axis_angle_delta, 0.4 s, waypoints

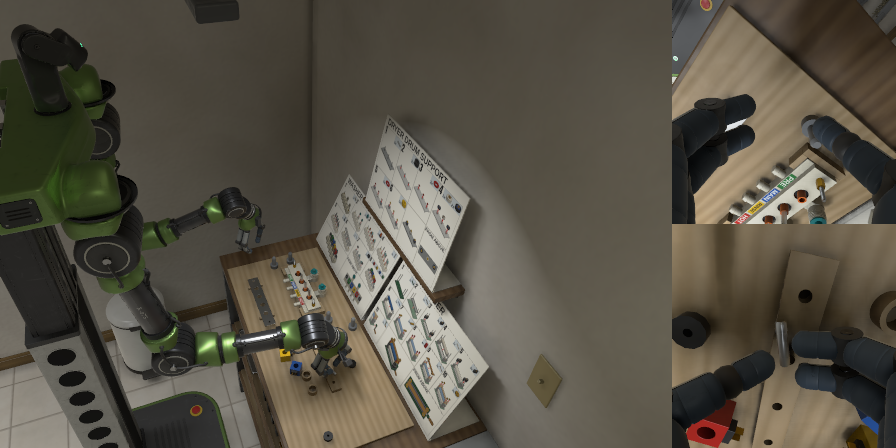R 548 -272 41, 0 0 -100, -96 -28 0, 11, tips 0 -14 130, 12 13 131, -12 14 131. L 459 234 124, 0 0 -100, 82 57 0, 39, tips 0 29 146, 12 -27 146, -12 -27 146. Base. Camera 172 -1090 1353, 31 70 -65, 92 -38 4

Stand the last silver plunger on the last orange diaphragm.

right position: -0.1 0.1 -1.0; rotation: 0.46 -0.89 0.02 0.6; gripper: 0.7; thumb: 0.0 0.3 -0.1; index: 0.0 -0.1 0.0; middle: 0.0 -0.1 0.0
left position: 0.0 0.0 0.0; gripper: 3.9; thumb: 0.0 0.0 0.0; index: 0.0 0.0 0.0; middle: 0.0 0.0 0.0
base: 0.0 0.0 0.0
